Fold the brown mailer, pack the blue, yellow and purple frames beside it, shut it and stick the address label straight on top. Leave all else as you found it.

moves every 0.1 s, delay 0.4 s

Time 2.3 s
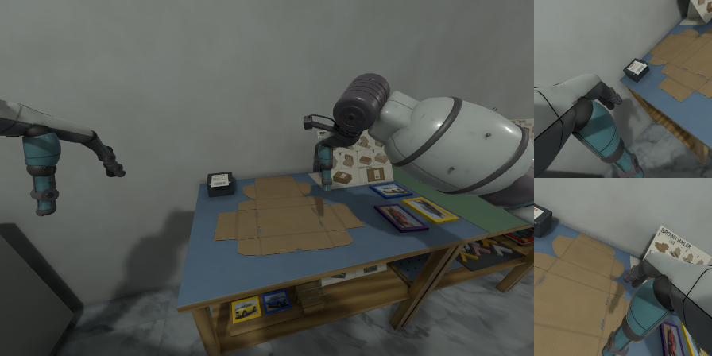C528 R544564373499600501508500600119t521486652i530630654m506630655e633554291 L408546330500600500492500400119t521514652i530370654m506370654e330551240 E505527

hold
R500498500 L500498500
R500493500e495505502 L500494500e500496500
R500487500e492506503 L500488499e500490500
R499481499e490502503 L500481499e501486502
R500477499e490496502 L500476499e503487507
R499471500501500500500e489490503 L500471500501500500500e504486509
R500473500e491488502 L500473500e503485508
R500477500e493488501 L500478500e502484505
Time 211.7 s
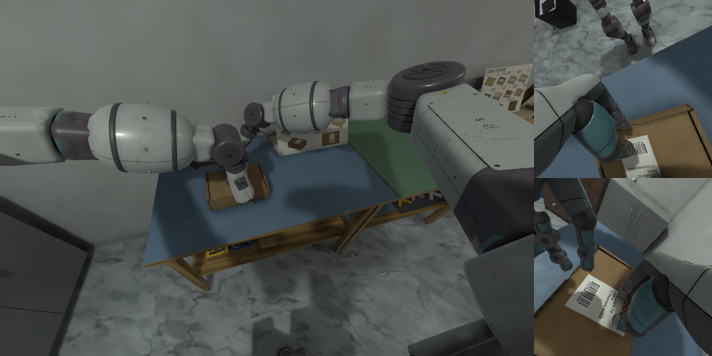C549 R467638383499600500404499472027t522534653i530581654m506581654e583545345 L473633351484579559453441566014t518475653i525436655m509445579e375536297 E487548

L458477486e469488460
L468483490e479491470
L479490495
L490497499
hold
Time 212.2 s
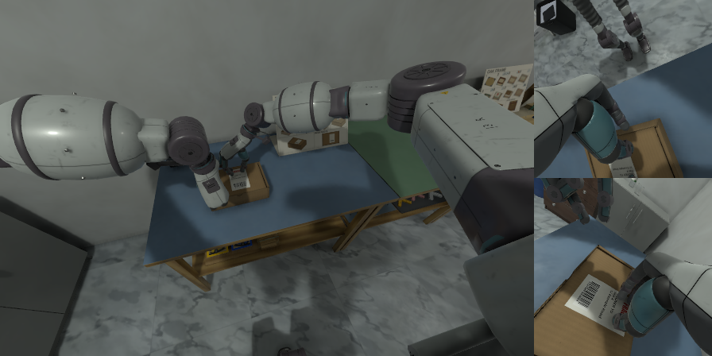C548 R467638383500600500404500472027t522534653i530581654m506581654e583545345 L453620340485579560453441566014t518475653i525436655m509445579e357528278 E487548

hold
hold
hold
R501512500
R501508500
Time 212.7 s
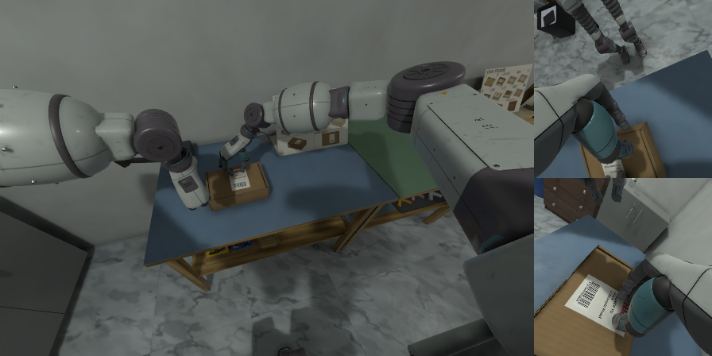C549 R467638383499600500404500472027t522534653i530581654m506581654e583545345 L446616337485579559453441566014t518475653i525436655m509445579e353527272 E487548

R502502499
R502496497e503492500
R503492491
R504490485t500499500i500501500m500501500
R506495480i500501500
R507503480
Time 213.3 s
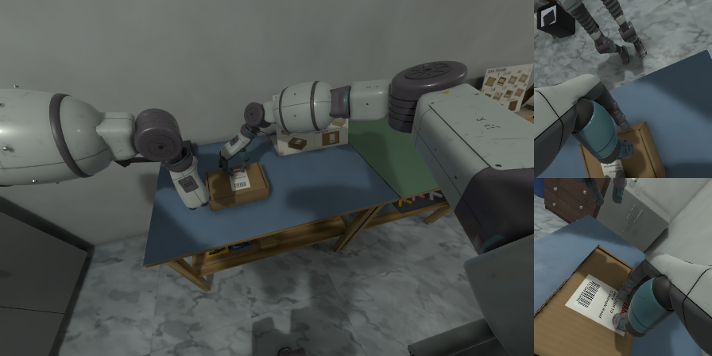C549 R468638382500600500404500471028t522534653i530582655m506582654e584544344 L446616337484579559453442566014t518475653i525436655m509445579e353527271 E487548

R505509486
R503512493e500502500
R500513498
R499512500
R501511500
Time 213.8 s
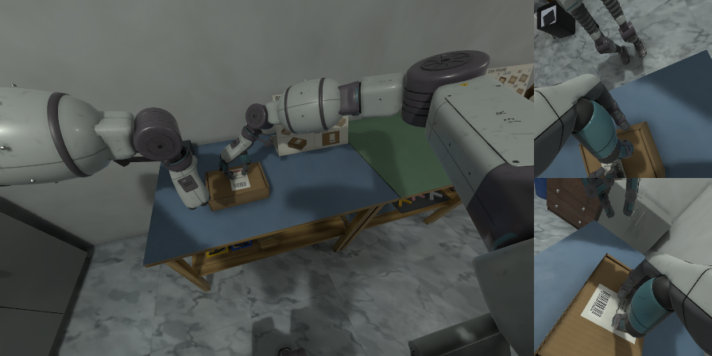C549 R470636374500600500404500471030t521533653i530583655m506583654e589541343 L446615337484579559453441566014t518475653i525436655m509445579e353527272 E487548

hold
R501508500t500500501i500502501
R501503499i500503501m500501501
R502497497
R503492494m500501501
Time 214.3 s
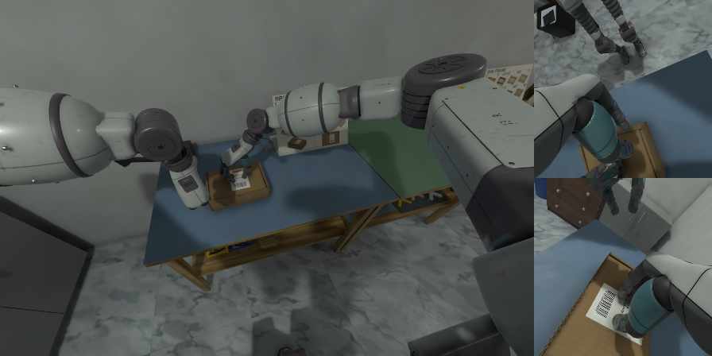C548 R470638374499600500404499471029t521533653i530582654m506583654e589542344 L446616337484579559453441566014t518475653i525436655m509445579e353527272 E487548

R504490487
R505493481i500499500e509488497
R506501480i500499499m500500499 L500500499
R505506484
R503511491
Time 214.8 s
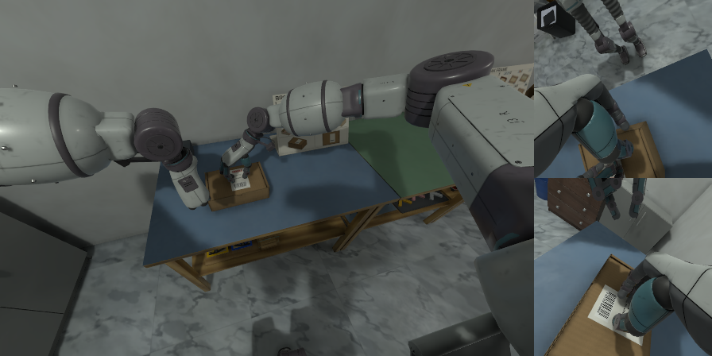C549 R471636371500600500404500471031t521533654i530584655m506584655e591539342 L446616337484579559453442566014t518475653i525436655m509445579e353527271 E487548

R501513496
R500512499
R500510500
Rt500501499
R501509500
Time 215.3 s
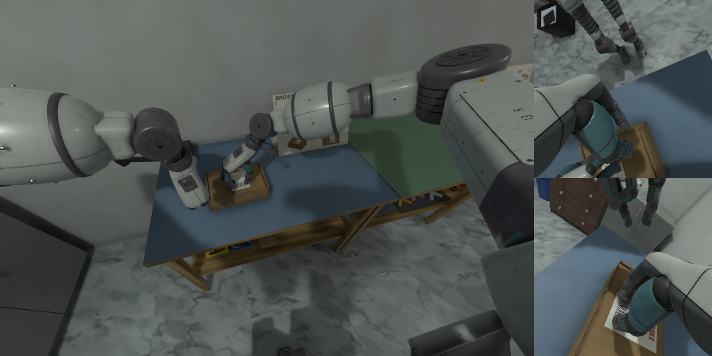C549 R473638364500600500404500471031t521532654i530583654m506584654e594538341 L446616337484579559453442566014t518475653i525436655m509445579e353527271 E487548

R501503500m500500501e500500500
R501496500
R501484499i500500501
R503471497
R512464497e516479493
